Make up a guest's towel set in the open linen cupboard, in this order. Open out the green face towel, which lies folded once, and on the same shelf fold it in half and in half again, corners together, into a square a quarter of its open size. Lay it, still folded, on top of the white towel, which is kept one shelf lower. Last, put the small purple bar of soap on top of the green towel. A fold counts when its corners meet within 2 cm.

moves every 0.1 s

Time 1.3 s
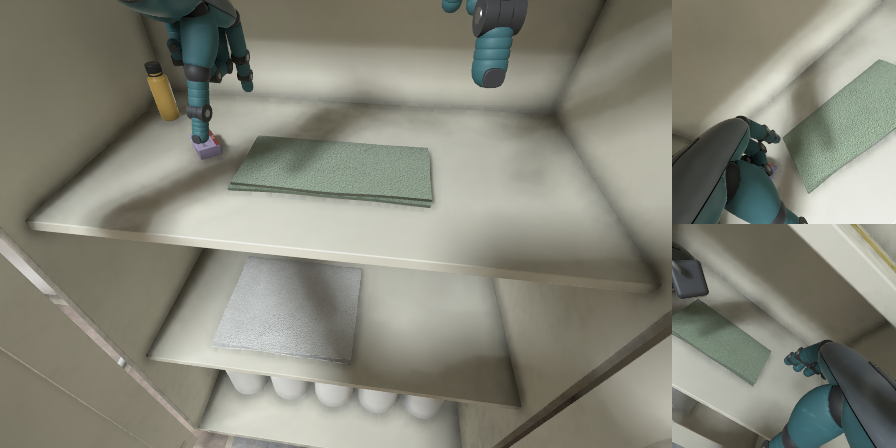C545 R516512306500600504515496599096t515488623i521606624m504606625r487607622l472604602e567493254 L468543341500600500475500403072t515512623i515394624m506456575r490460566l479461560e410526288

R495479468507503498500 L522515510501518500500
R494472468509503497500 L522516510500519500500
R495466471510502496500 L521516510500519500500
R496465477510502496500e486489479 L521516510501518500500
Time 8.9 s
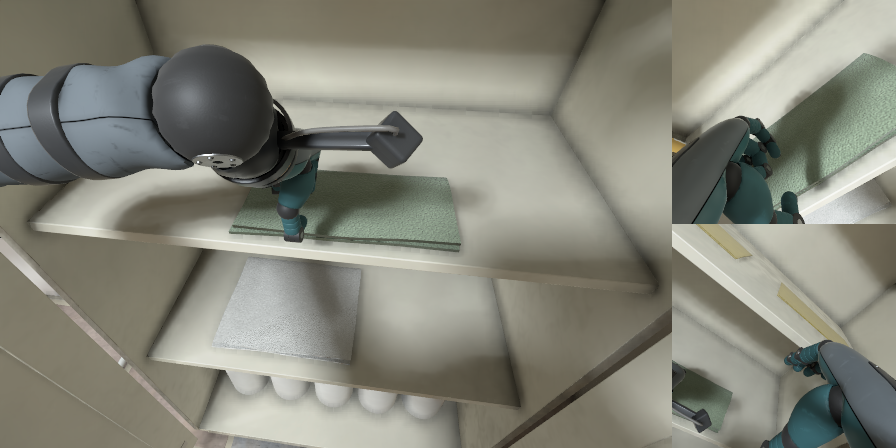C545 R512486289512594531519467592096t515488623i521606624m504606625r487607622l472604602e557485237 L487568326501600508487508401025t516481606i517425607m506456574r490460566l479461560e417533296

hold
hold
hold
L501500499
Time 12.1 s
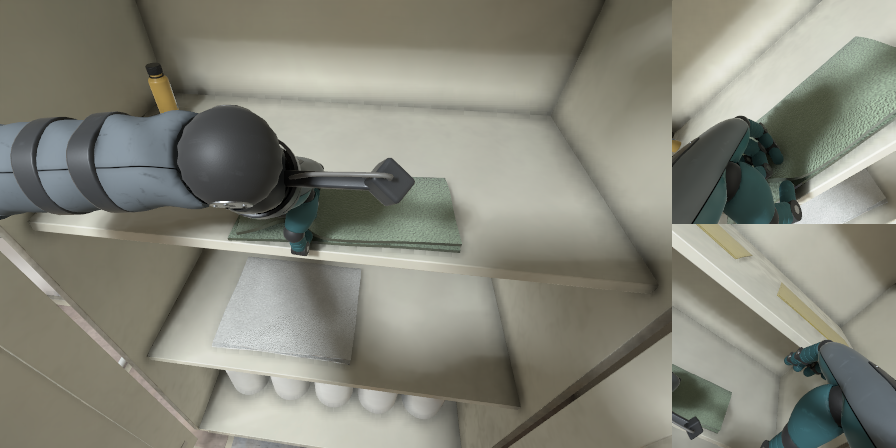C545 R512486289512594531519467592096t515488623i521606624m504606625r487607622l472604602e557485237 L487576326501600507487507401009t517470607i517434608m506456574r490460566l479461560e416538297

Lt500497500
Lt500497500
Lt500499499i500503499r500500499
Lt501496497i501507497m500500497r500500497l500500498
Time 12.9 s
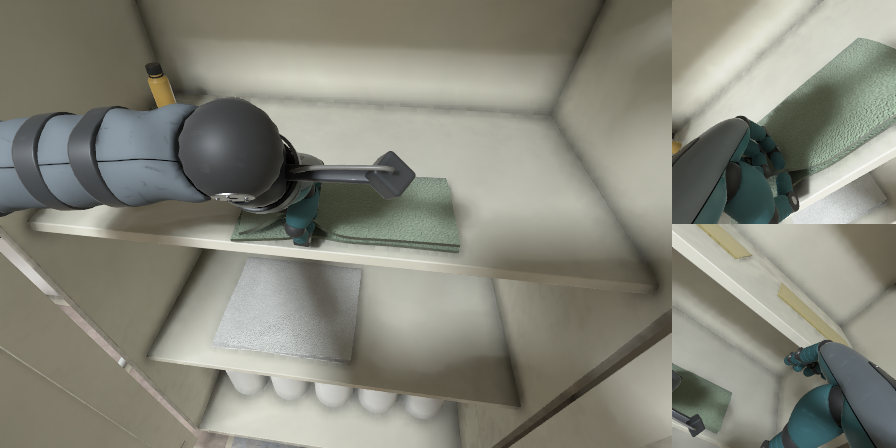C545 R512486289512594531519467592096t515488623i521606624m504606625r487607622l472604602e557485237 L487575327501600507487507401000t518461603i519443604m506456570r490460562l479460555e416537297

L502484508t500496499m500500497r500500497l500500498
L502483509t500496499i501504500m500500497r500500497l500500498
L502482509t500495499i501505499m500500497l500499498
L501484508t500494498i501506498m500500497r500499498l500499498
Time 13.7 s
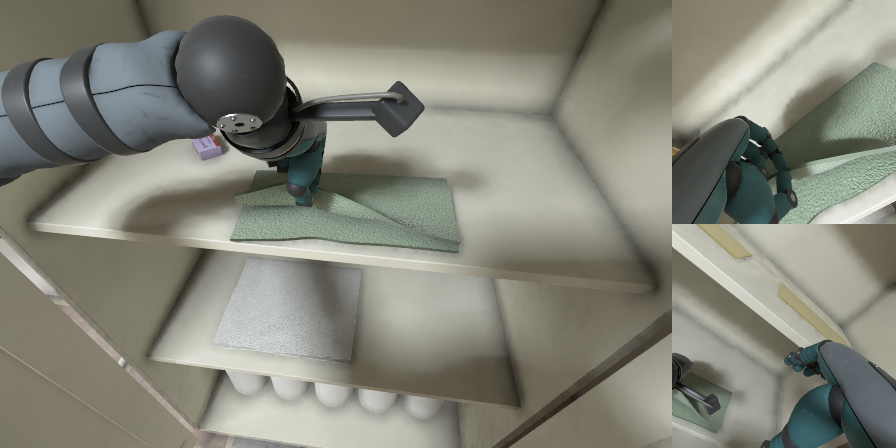C545 R512486289512594531519467592096t515488623i521606624m504606625r487607622l472604602e557485237 L488566332501600507487507401000t518460605i519444607m506455563r490459557l478458551e419534297

Lr500498499
Lt500492496i501508496
hold
L500499499
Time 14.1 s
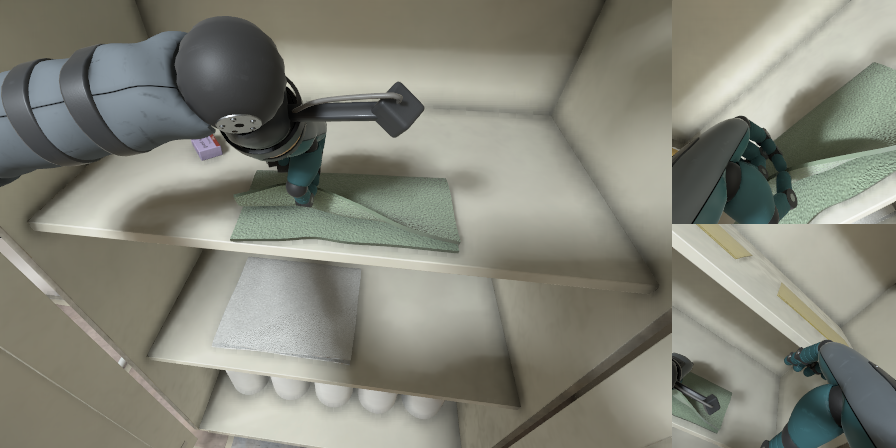C545 R512486289512594531519467592096t515488623i521606624m504606625r487607622l472604602e557485237 L488566332501600507487507401000t518460605i519444607m506455563r490457556l478458551e419534297

L501491506501499500500
L503481516502497499500
L506475526502495499500e515487503
L508473532502495500500
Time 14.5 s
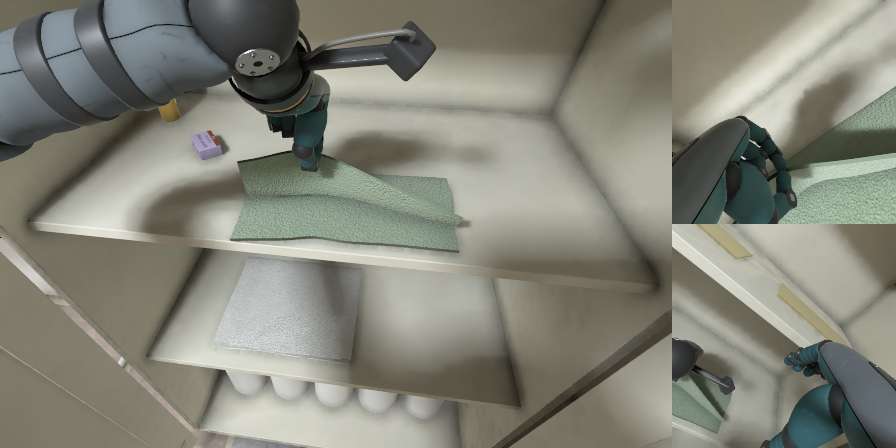C545 R512486289512594531519467592096t515488623i521606624m504606625r487607622l472604602e557484237 L490558342501600509492509401000t518460605i519445607m506455562r490457556l478458551e422530298

L509476537501495500500
L509483541500494500500
L508492545501495500500
L506500546502497500500
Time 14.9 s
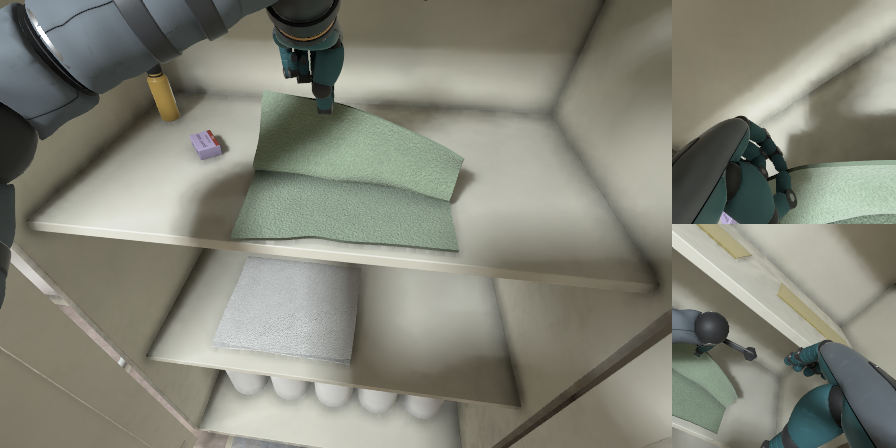C545 R512486289512594531519467592096t515488623i521606624m504606625r487607622l472604602e556485237 L493552361500600509499509400000t518460605i519445607m506455562r490457556l478458551e434527301

L503508545
L501514544503500500500e523508507
L499521540504501500500
L498525535505501500500
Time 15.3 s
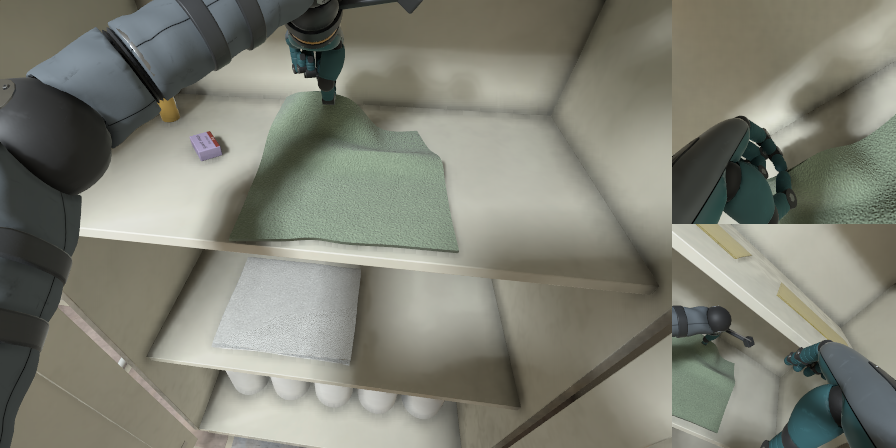C545 R512486289512594531519467592096t515488623i521606624m504606625r487607622l472604602e557485236 L494559379500599512499512401000t518460605i519445607m506455562r490457556l478458551e445531304

L497527526504502500500
L497525519504502500500
L497521513503502500500
L498516508503502500500
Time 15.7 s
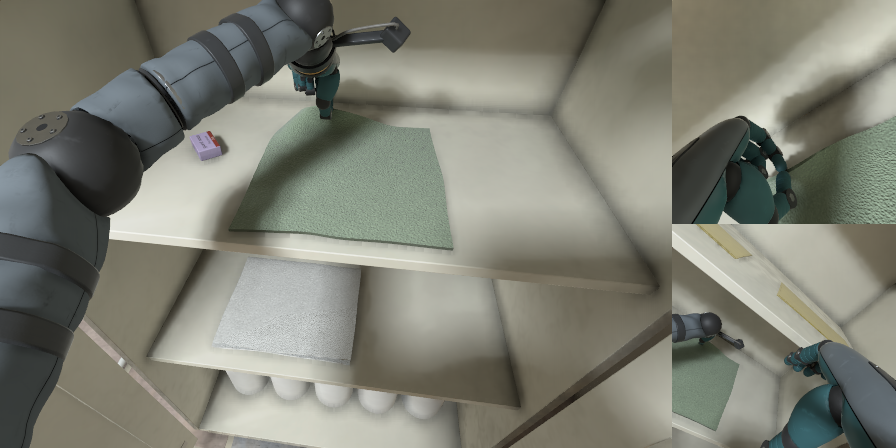C545 R512486289512594531519467592096t515488623i521606624m504606625r487607622l472604602e557485236 L493569388501599516496516401000t518460605i519445607m506455562r490457556l478458551e447537306

L499511505
L499508504
L499505502501501500500
hold
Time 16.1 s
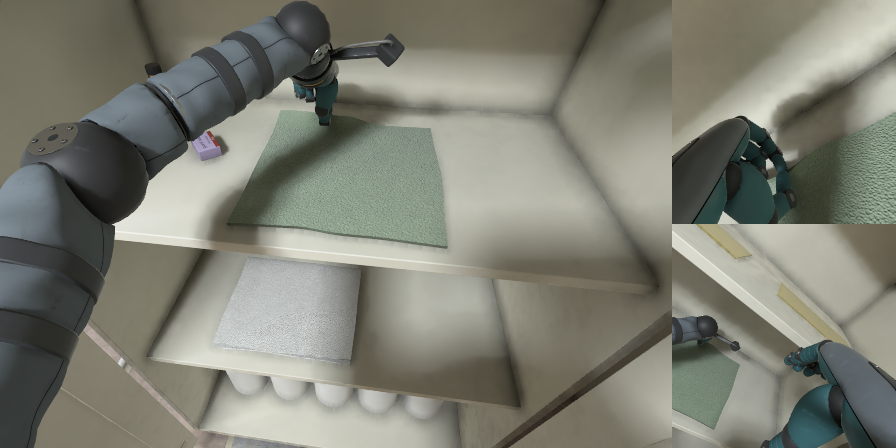C545 R512486289512594531519467592096t515488623i521606624m504606625r487607622l472604602e557485236 L492572390501598518495518402000t518460605i519445607m506455562r490457556l478458551e447540306

hold
hold
hold
hold
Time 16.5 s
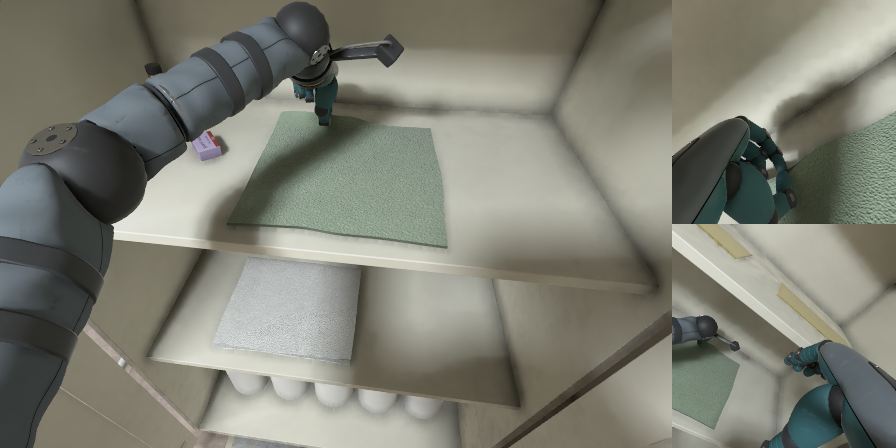C545 R512486289512594531519467592096t515488623i521606624m504606625r487607622l472604602e557485236 L492572390501598518495518402000t518460605i519445607m506455562r490457556l478458551e447540306

hold
hold
hold
Lt500494497i501506497m500500501r500500501
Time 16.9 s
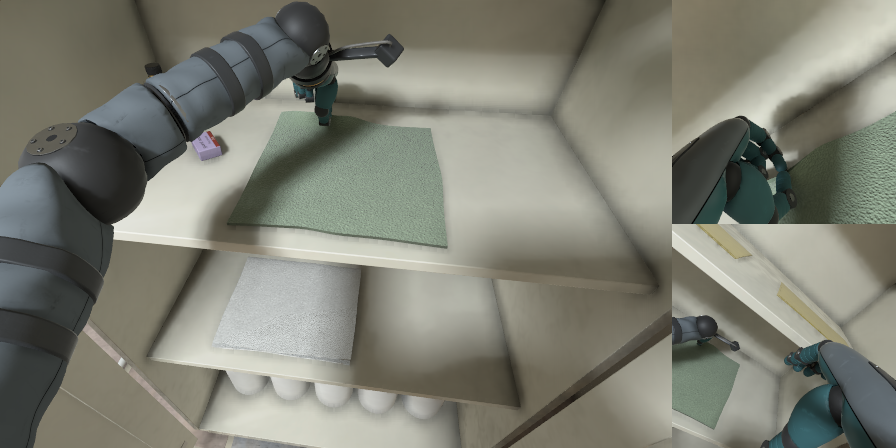C545 R512486289512594531519467592096t515488623i521606624m504606625r487607622l472604602e557485236 L492572390501598518495518402000t518460605i519445607m506455562r490457556l478458551e447540306

Lt500503500i500497499m500501505r500502503l501502502
Lt499513501i498487500m500502510r500503507l500501504
Lt499517501i498484501m500501506r500502508l500501505
Lt499513501l500501504
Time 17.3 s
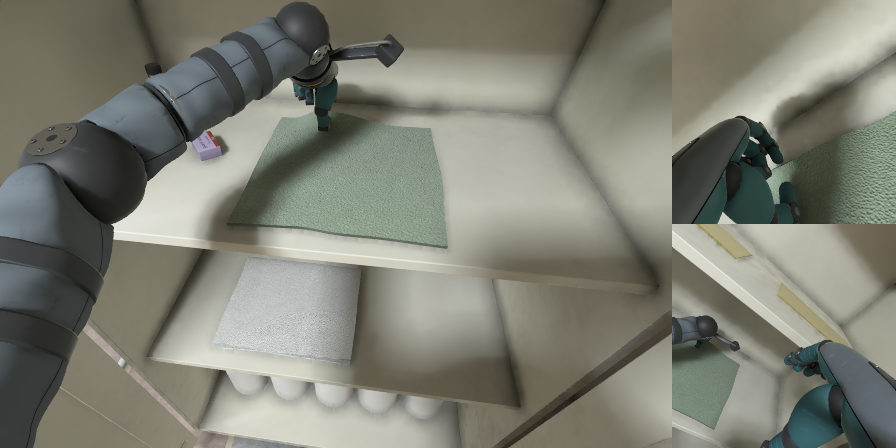C545 R512486289512594531519467592096t515488623i521606624m504606625r487607622l472604602e557485236 L492572390501598518495518402015t517474606i517431608m506457571r490460564l478460556e447540306

Lt499507501m500500504r500500502l500500502
Lt500503500m500500504r500500502l500500502
Lr500500501
L500493499
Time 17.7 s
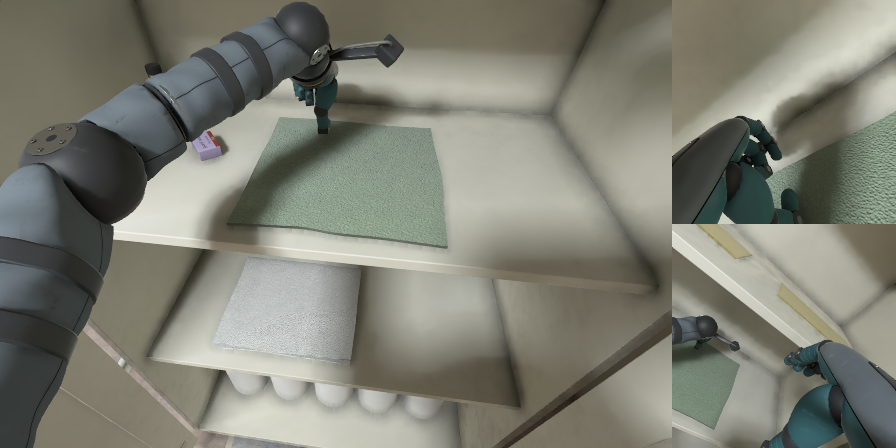C545 R512486289512594531519467592096t515488623i521606624m504606625r487607622l472604602e557485236 L492572390501598518495518402021t517478606i517428608m506457574r490460566l478460558e447540306

L500482499500502500500l501500501
L502476490500506500500t499505501i499495500
L502479475498510500500t498511507i498489506
L503485463496514501500t498514513i498485515l500501501e473492495
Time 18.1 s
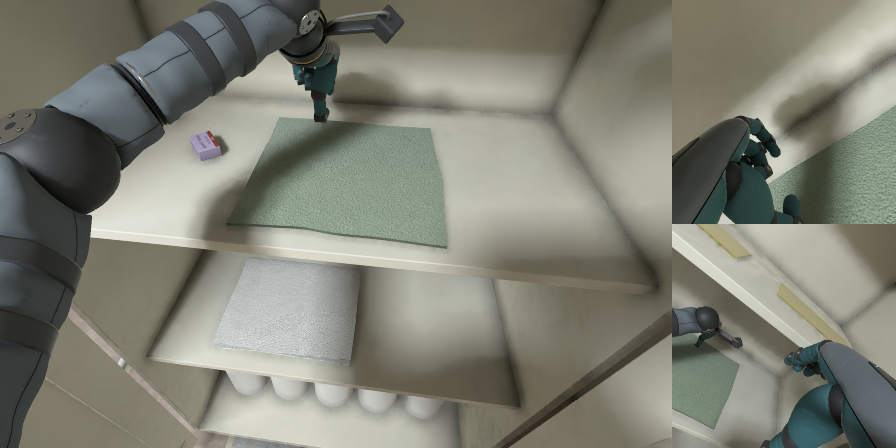C545 R512486289512594531519467592096t515488623i521606624m504606625r487607622l472604602e557485236 L493563383503599516484516403033t516486611i515419613m506456574r490460566l479460559e443537305

L504490456494516501500t499514515i499484515e473493494
L505497453494517501500t502513510i501491509
L505502453494518502500t502509505i501494503
L505508453494517502500
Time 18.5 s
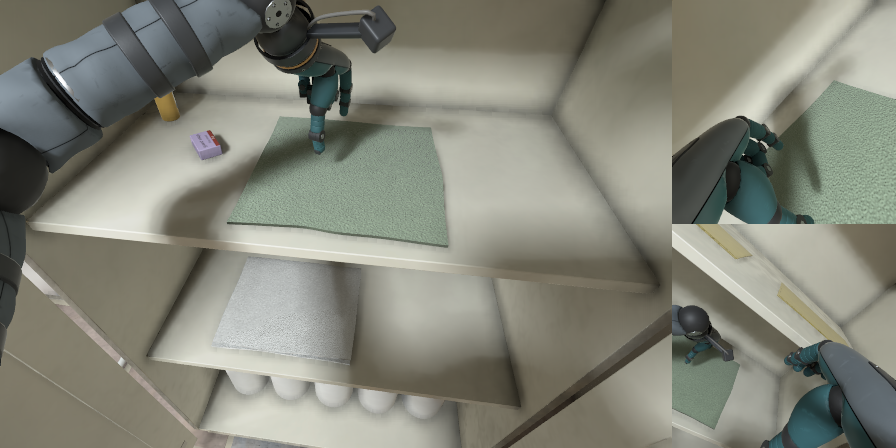C545 R512486289512594531519467592096t515488623i521606624m504606625r487607622l472604602e557485236 L495562363503600508459508409056t517502625i515405626m506456574r490460566l479461560e431535302

L506512455494516502500t499502500i500498500
L506513460495515503500
L505514467496513502500
L503514476496509501500t499500500e493504498
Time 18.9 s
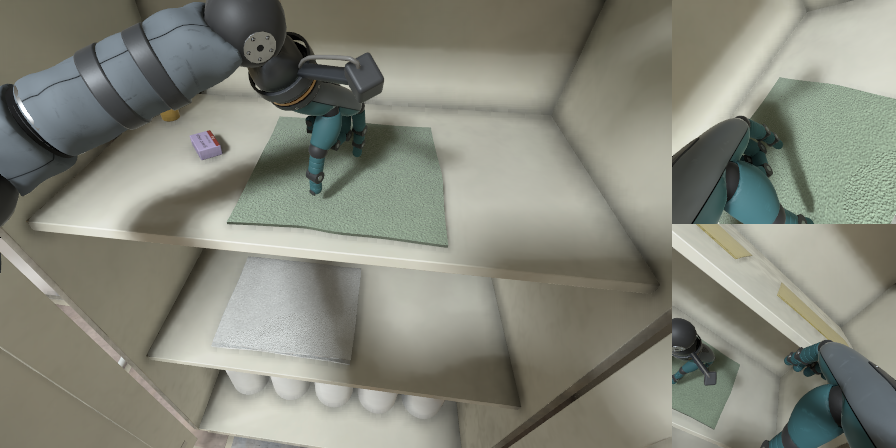C545 R512486289512594531519467592096t515488623i521606624m504606625r487607622l472604602e557485237 L497568347501600501441501419058t516503624i515404626m506456574r490460566l479461560e424539301

L502514487
L501512494499501500500
L500510498
L501507495
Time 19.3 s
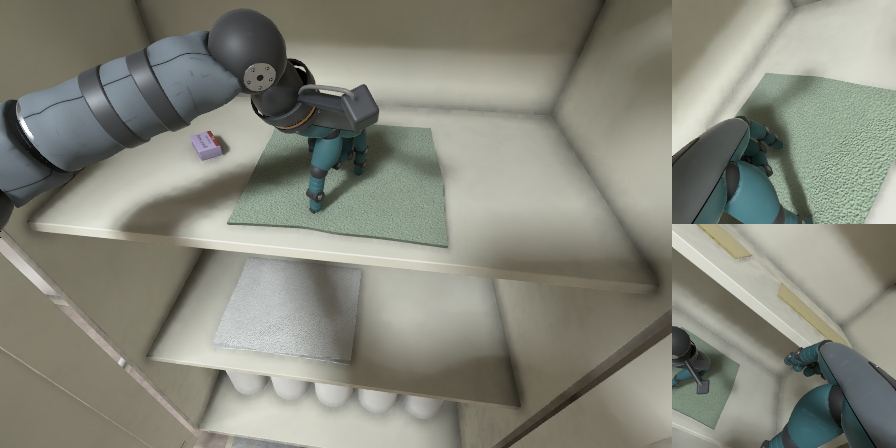C545 R512486289512594531519467592096t515488623i521606624m504606625r487607622l472604602e557485237 L497573345501600500439500421058t515503624i515404625m506456574r490460566l479461560e422541300

L502503489
L502503483
L503503479t502501500
L503503479
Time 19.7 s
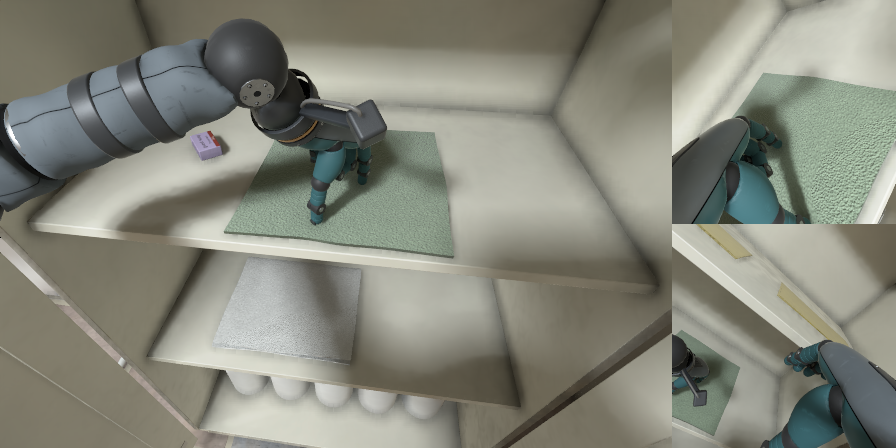C545 R512486289512594531519467592096t515488623i521606624m504606625r487607622l472604602e557485237 L498573338501600500439500421057t513502624i515402625m506456574r490460566l479461560e421540300

L503503481t503502500i500502500
L502503484t504502500
L502503487i501503501
L501501490t504502500
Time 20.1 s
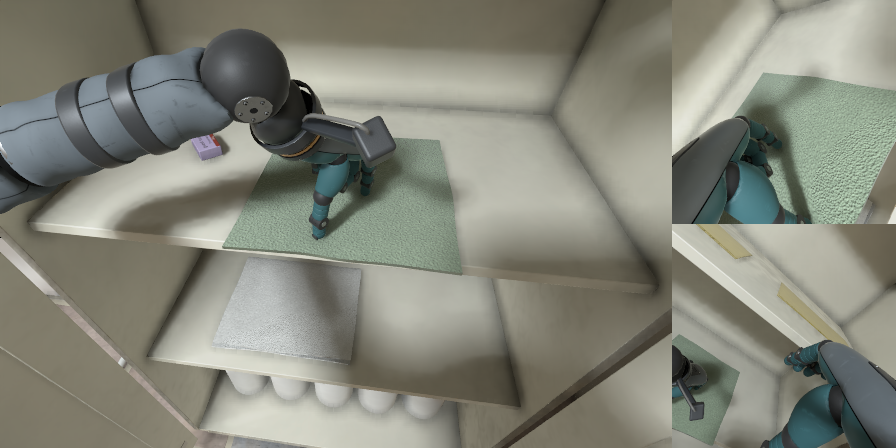C545 R512486289512594531519467592096t515488623i521606624m504606625r487607622l472604602e557485237 L499573333500600500439500421058t514502624i515403625m506456574r490460566l479461560e420540299

L501497494
L501493497t503501500
L501490499
L502489494503498499500t499494500i500504500
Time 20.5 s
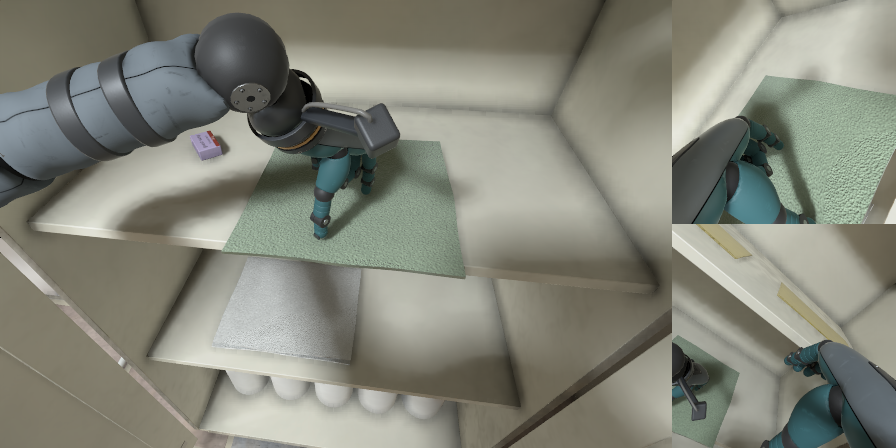C545 R512486289512594531519467592096t515488623i521606624m504606625r487607622l472604602e557485237 L499570332501600500440500420057t517503624i515405626m506456574r490460566l479461560e420539299

L506489483507493497500t498491498i500509493
L509489476509489495500t498489491i500509490e501488498
L510490475510488494500t499488484i500510484
L511494477510489494500t501489489i500505496
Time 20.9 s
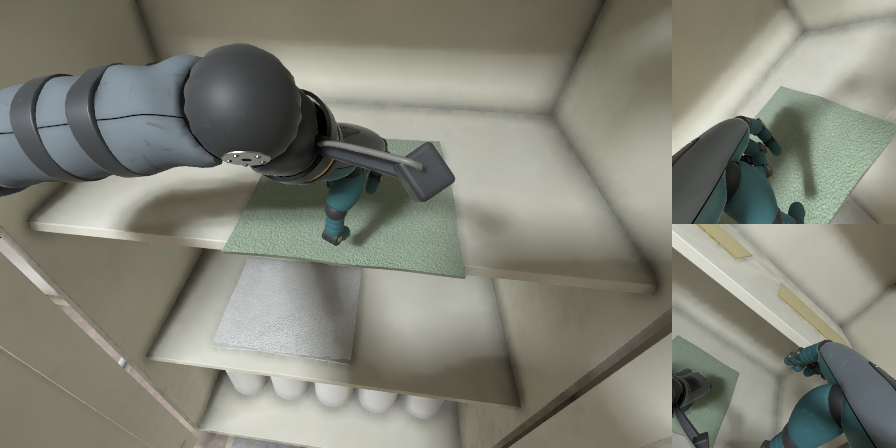C545 R512486289512594531519467592096t515488623i521606624m504606625r487607622l472604602e557485237 L503565323507599515453517413034t516487613i516420612m506456574r490460566l479461560e421534298

L511499479510489494500t500494499i500506497m500500498r500500498l500499498
L510503482510490495500t500498496i500502495m499500500r500500501l500499500
L510506485509492496500t499499497i500501498m500500499r499500500
L508507488507493497500t500495497i501503501m500500498r500499498l501500498
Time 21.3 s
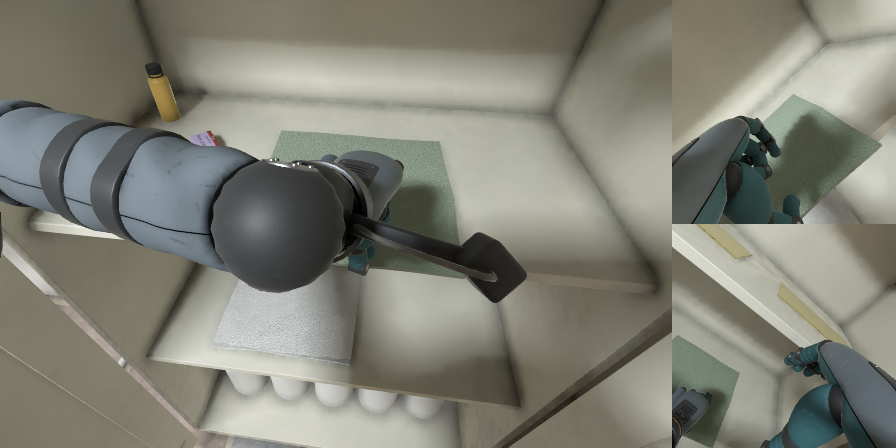C545 R512486289512594531519467592096t515488623i521606624m504606625r487607622l472604602e557485237 L507567317511595530467532411029t516483609i516422610m506456573r490460566l478460559e429532301

L507507491506495498500t500502499i500498499m500500501r500500501l501501500
L505505494504497499500t500499500i500502497m500500501r501500500
Lt500503498i499497497m500500502r500500501
L500500498t500500499i499500500
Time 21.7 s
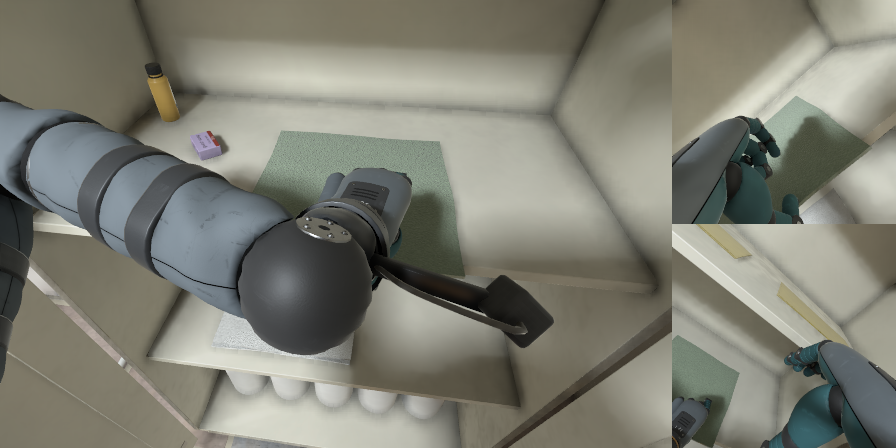C545 R512486289512594531519467592096t515488623i521606624m504606625r487607622l472604602e557485237 L509569315512593535472537412029t516483608i516423608m506457574r490460566l479461559e434532303

L499500499500500500500t500502499i500499499
hold
hold
hold
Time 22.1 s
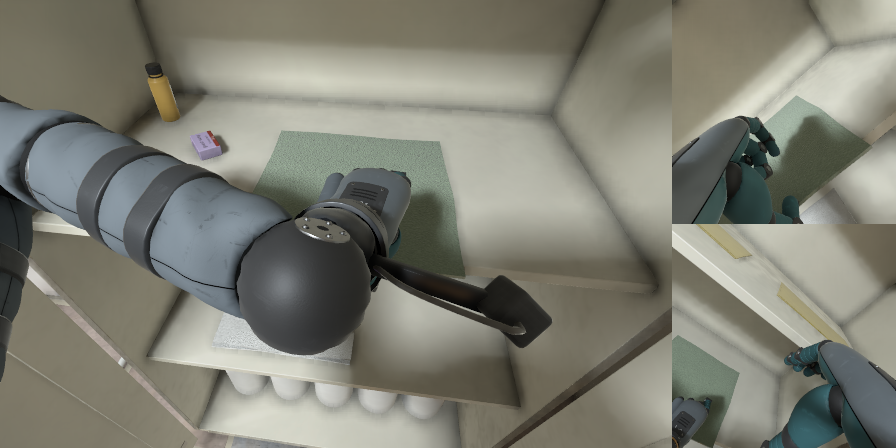C545 R512486289512594531519467592096t515488623i521606624m504606625r487607622l472604602e557485237 L509569315512593535472537412030t516484607i516422607m506457574r490460566l479461559e434532303

L501506499
L501513500
L501516500
L501516500
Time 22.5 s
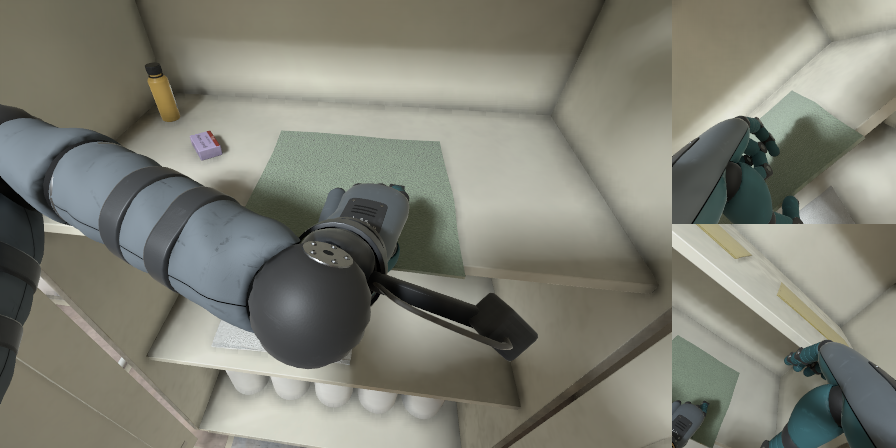C545 R512486289512594531519467592096t515488623i521606624m504606625r487607622l472604602e557485237 L509574315512593535472537412030t516484607i516422607m506457574r490460566l479461559e435535304

L500515501501500500500e501506501
L500513504
L501506510
L502500513
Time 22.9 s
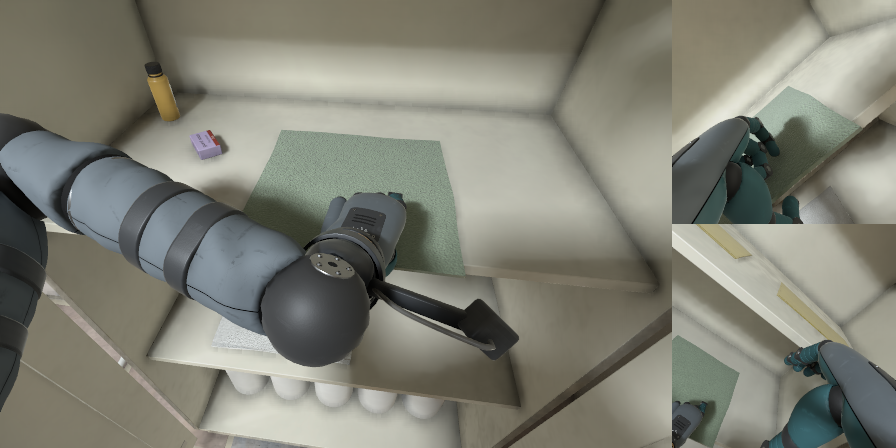C545 R512486289512594531519467592096t515488623i521606624m504606625r487607622l472604602e556485237 L510578319511593536472538412030t516484607i516422607m506457574r490460566l479461559e435537304

L501494509
L501490503
L500489500
L500491499
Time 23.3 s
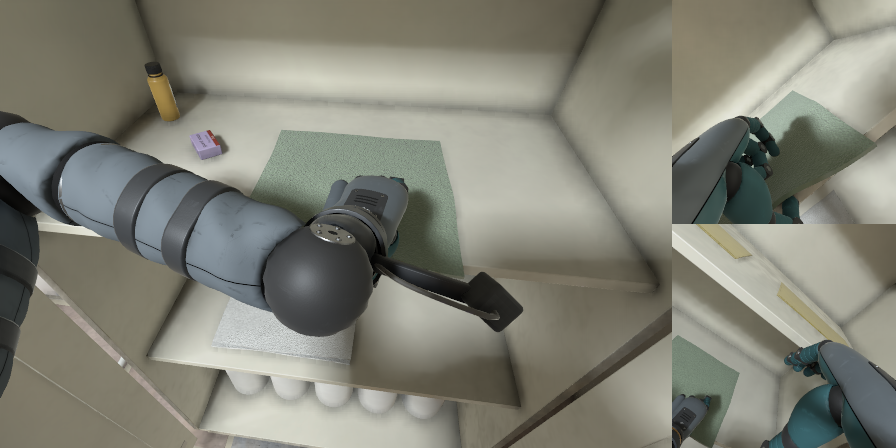C545 R512486289512594531519467592096t515488623i521606624m504606625r487607622l472604602e556485237 L510574321512593536472538412030t516484607i516422607m506457574r490460566l479461559e434536304

hold
hold
hold
Lt501496499i501505500
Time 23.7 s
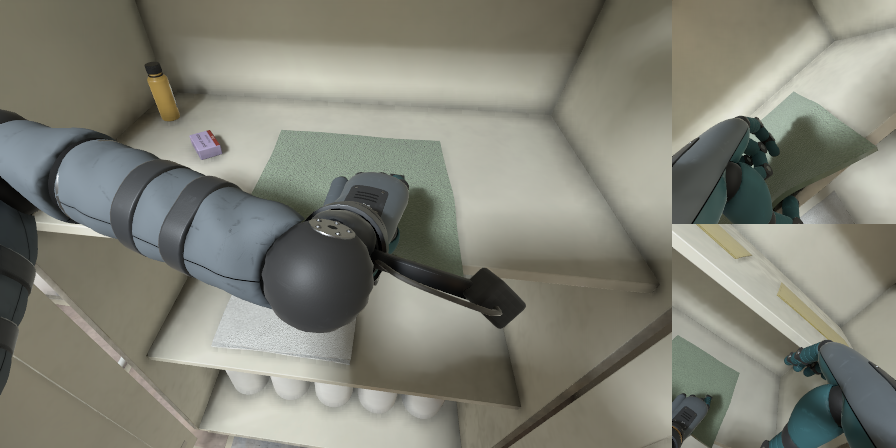C545 R512486289512594531519467592096t515488623i521606624m504606625r487607622l472604602e557485237 L510574321512593536472538412030t516484607i516423607m506457574r490460566l479461559e434535303

hold
Lt501496499i501505500
L500499499t500496500i500505500
Li500505500
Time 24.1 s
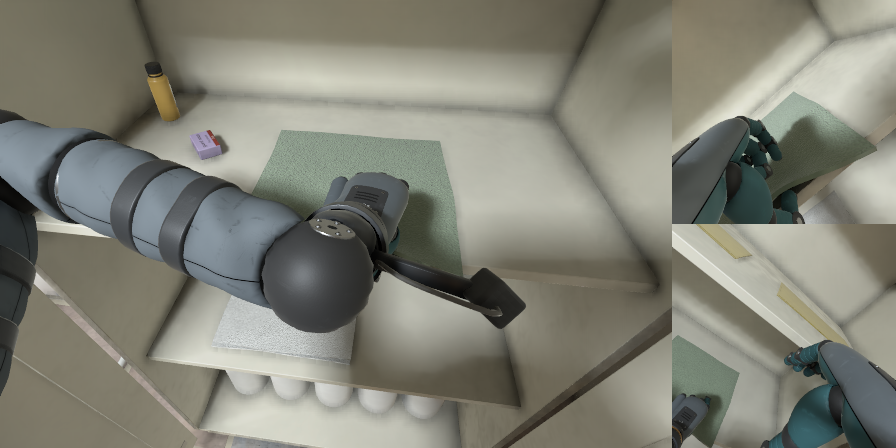C545 R512486289512594531519467592096t515488623i521606624m504606625r487607622l472604602e557485237 L510574321512593536472538412021t516479606i517430607m506457574r490460566l479461559e434535303

Lt500497500i500505500
Li501505500
Lt501497500i501505500
Lt501496500i501505500
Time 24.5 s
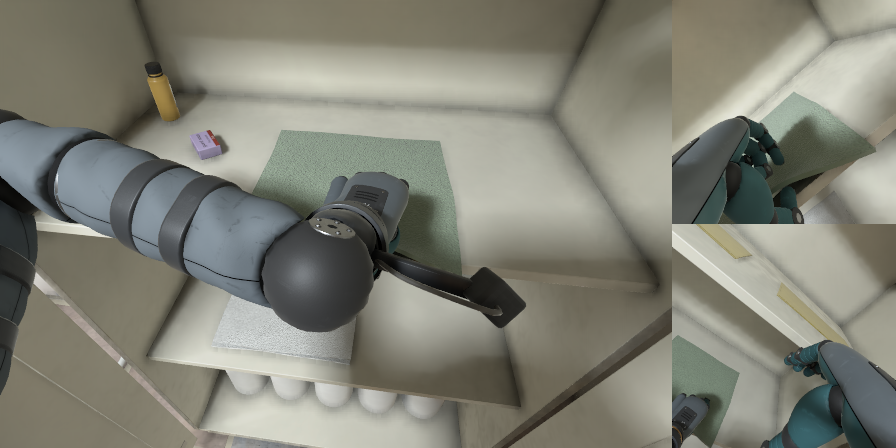C545 R512486289512594531519467592096t515488623i521606624m504606625r487607622l472604602e557485237 L510574321512593536472538412014t517475606i518436608m506457574r490460566l479461559e434535303

Lt501496500i500505500
Lt500496500i500505500
Lt500496500i500505500
Lt500496500i500505500
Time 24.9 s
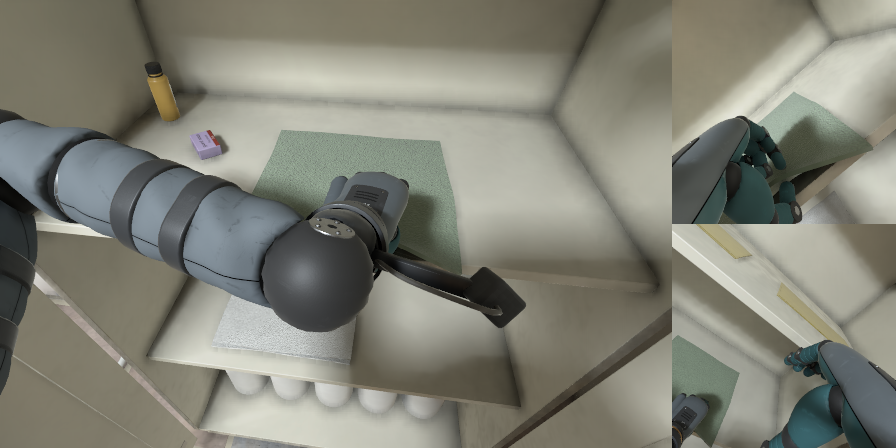C545 R512486289512594531519467592096t515488623i521606624m504606625r487607622l472604602e557485237 L510574321512593536472538412006t517470607i518442608m506457574r490460566l479461559e434535303

Lt500496500i500505500
Lt500496500i500505500
Lt501496500i501505500
Lt501496500i501505499
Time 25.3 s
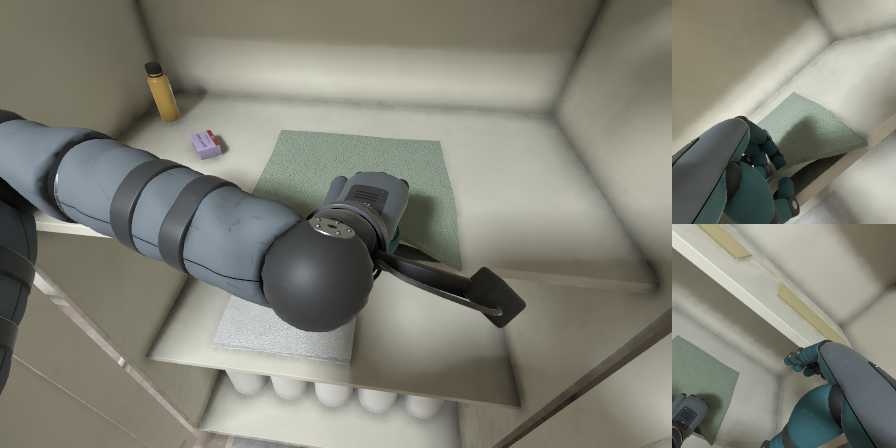C545 R512486289512594531519467592096t515488623i521606624m504606625r487607622l472604602e557485237 L510574321512593536472538412000t517466607i519447609m506457574r490460566l479461559e434535303

Lt500496499i501505498
Lt500499499i500502499
Lt501496497i501506496m500500498r500500499l500499499
Lt501491495i502509494m500500497r500500497l500500498
